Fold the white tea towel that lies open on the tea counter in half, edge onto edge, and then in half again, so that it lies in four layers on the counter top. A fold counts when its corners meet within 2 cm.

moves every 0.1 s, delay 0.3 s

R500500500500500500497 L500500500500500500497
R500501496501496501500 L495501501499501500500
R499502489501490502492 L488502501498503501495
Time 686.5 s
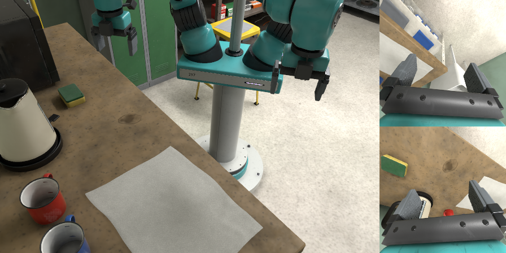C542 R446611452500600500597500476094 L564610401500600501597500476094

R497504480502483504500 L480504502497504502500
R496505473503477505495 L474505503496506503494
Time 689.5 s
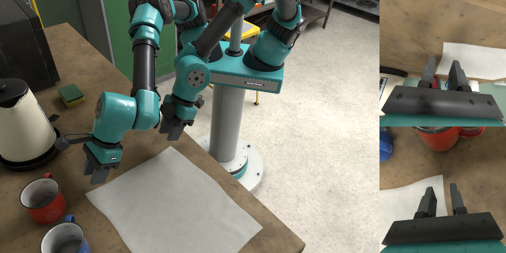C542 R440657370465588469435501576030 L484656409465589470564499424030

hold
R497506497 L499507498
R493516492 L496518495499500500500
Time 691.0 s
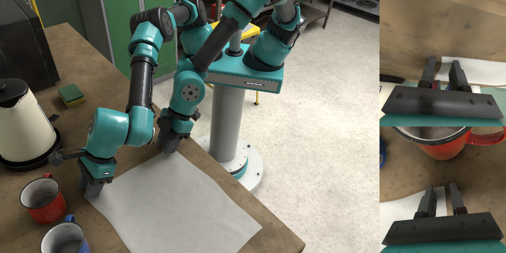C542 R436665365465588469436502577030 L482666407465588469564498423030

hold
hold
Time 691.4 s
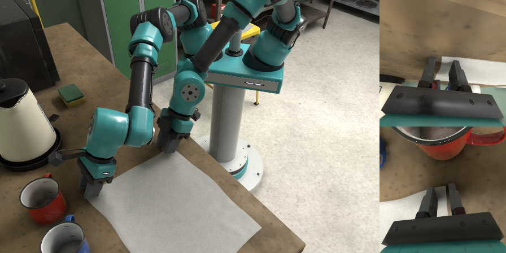C542 R436665365465588469436502576021 L482666406465588468564498423026

hold
hold
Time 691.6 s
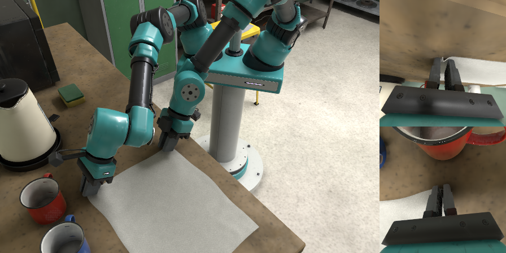C542 R436665365465588469436501576004 L482666406465588468564498423008

hold
R499503501 L500502501
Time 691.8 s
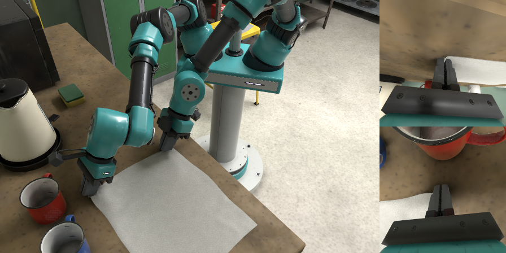C542 R436665365465588469436501576002 L482666406465588468564498423002

R498496502500500500500 L499495502
R497487504 L497486504
R494475508498500500500 L493474509
R491467513496500500500 L490467514500500501500
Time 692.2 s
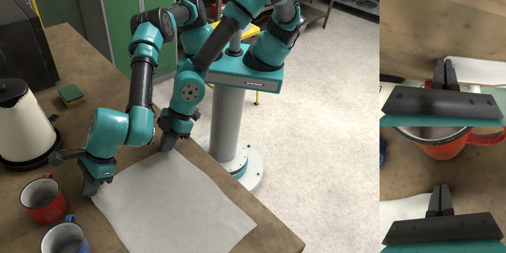C542 R436665365465588469436501577002 L482666407465588468564498423002

R487465517494500500500 L487465518
R486467519494500500500 L486467519500500501500
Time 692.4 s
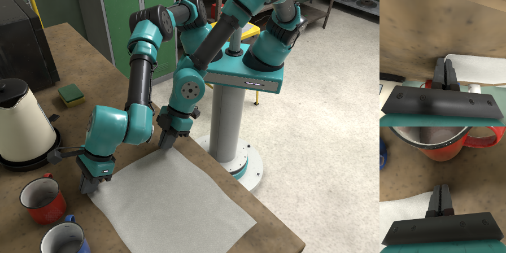C542 R435663366465588469436501577002 L481664407465588468564498423002

R486467520494501500500 L484468520500500502500
R486466520494501500500 L485467520
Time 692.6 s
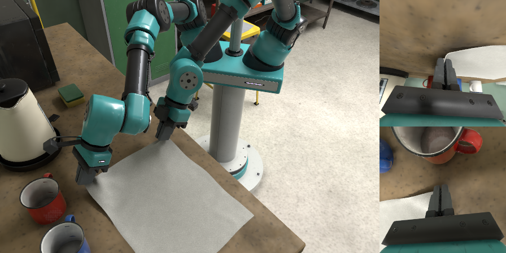C542 R433656368465587466436504577002 L479657410464588468564499423002

R485466520494500500500 L485467521499500501500
R486467519494500500500 L485467520499500501500
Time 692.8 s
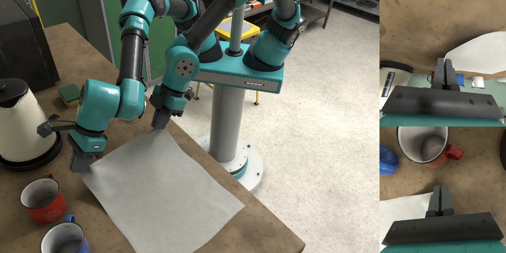C542 R430649372465586462436507576002 L476649414464588468564499423002

R488471517495500500500 L486471518500500501500
R489475515496500500500 L488475516500500501500
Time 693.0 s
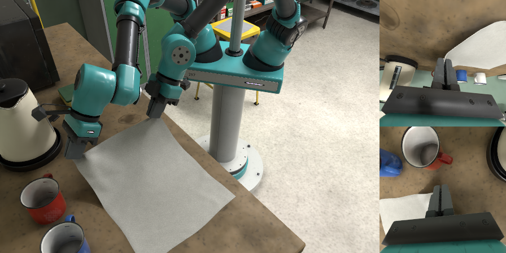C542 R427641376464584459436511576002 L473642418462587468565500424002

R492481511497501500500 L491482512500500501500
R494485509497500500500 L494486509
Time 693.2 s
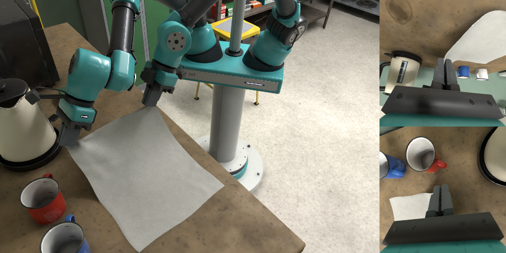C542 R423633382464581454436515576002 L468633424462586467565500424002

R497493504 L497493504
hold
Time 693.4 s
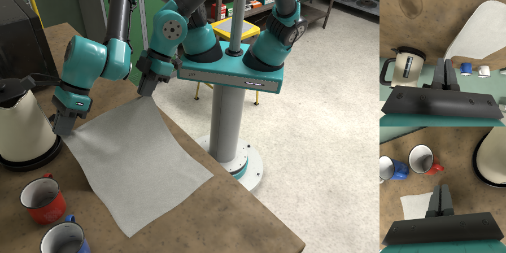C542 R421629384465581452436516575002 L467630426461586467565500424002

L500500499
hold
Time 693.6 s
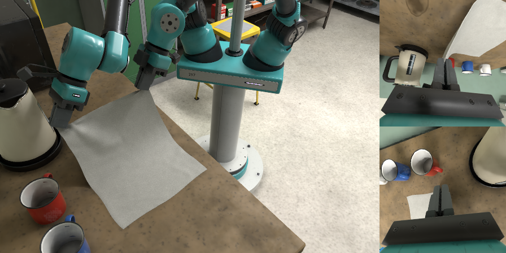C542 R420625386464579451437518575002 L465627428461586467565500424002

hold
hold
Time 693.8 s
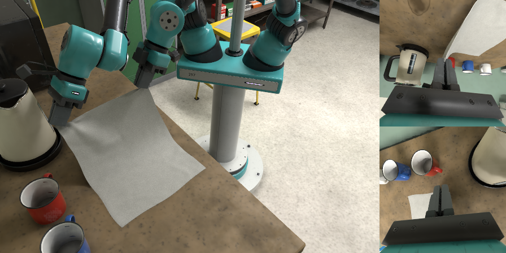C542 R419625386465579450436518575002 L465626428461586467565500424002

hold
hold
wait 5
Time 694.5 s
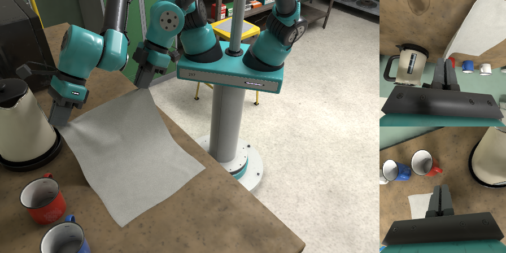C542 R419625386465579450436518575002 L465626428461586467565500424002

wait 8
R506499494499500501500 L505500495499499501500
R513499487498499501500 L512499489499498501500
R521499479498498501500 L520499482500497501500
R526499474497497501500 L523499478500497500500
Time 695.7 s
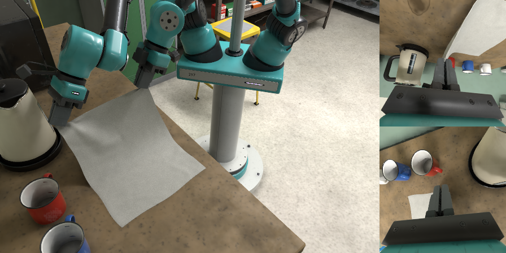C542 R420625386464579450436519575002 L465626428461586467565500424002

R529500472496497501500 L526501475499497500500
R527504473497497500500 L525504476499497500500
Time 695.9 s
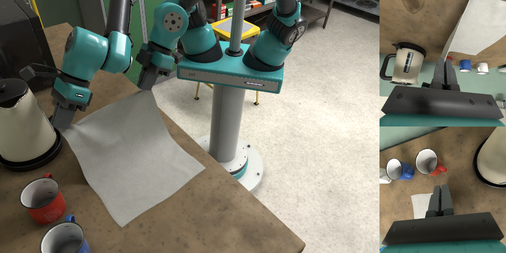C542 R423625382464578449436519574002 L468626425461585465566500425002

R524514475498498499500 L524514476
R521523476498499499500 L521523477500499500500
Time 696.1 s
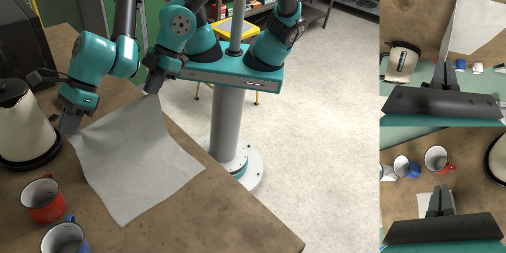C542 R430624377465577446434520572002 L474626420461585464568500427002

R520528478498500499500 L519528478
R519528479498500499500 L519528479
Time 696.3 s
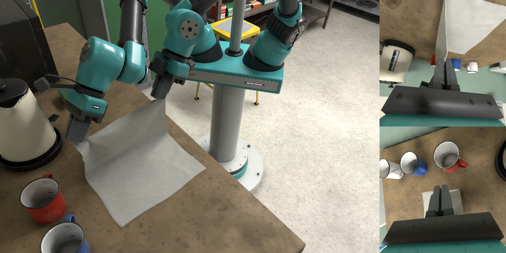C542 R435626371466576444432522570002 L479627415462585463569500428002

R518529479498500499500 L519529479
R519529478498500499500 L520529478
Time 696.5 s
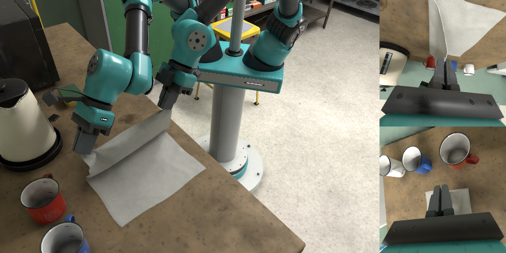C542 R440631366467575443432523570002 L484633410462585463570500428002

R519528479498500499500 L519528479
R519528479498500499500 L519528479
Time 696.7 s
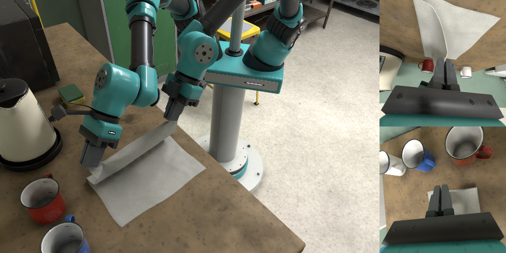C542 R445639361468575442433525570002 L489641404462585463570500428002

R519529478498500498500 L520529479
R518528479 L519528479
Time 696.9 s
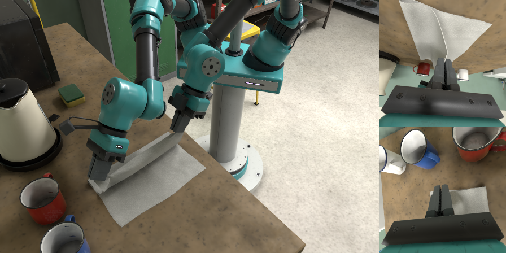C542 R448644357468575441433526570002 L492645401462585463570500428002

R515524482499500499500 L516526482
R513520485498500499500 L514522484
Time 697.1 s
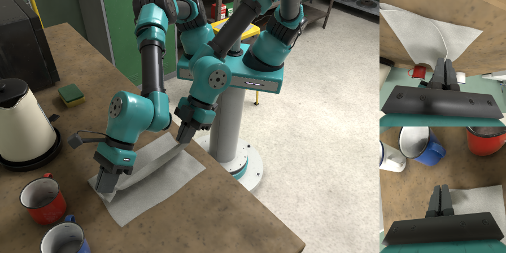C542 R453650353469574441433528569002 L496651396462585463570500428002

R510514489 L511516488
R507511492499500500518 L508511492499500500518
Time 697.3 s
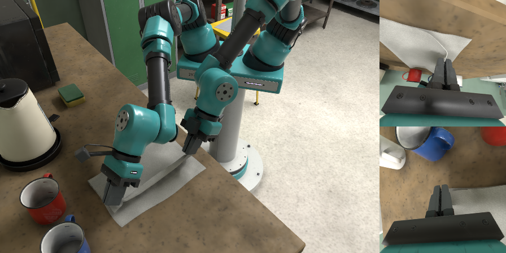C542 R457656348470574440434529569002 L500658392462585463570500428002

R504505495 L504506496
hold
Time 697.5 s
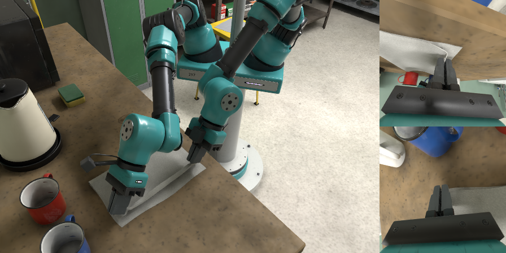C542 R459660346470574439434530569002 L503662389462585463570500428002

R500499500
L500500500
